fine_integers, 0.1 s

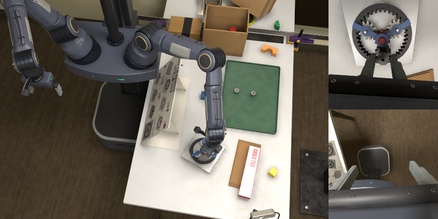R 409 -176 439, 0 0 -100, 0 -100 0, 110. L 455 527 66, 0 -1 -100, -83 57 0, 31. Base. Camera 1100 454 1792, -44 -9 -90, -13 99 -4
40871,-17608,43864,31407,1,-31,11000,45457,52681,6649,14617,-27730,102,3092,0,0,0

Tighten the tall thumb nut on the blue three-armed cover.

40871,-17635,43862,31417,1,-15,11000,45492,52654,6630,20378,-23822,123,3092,-2,5,0
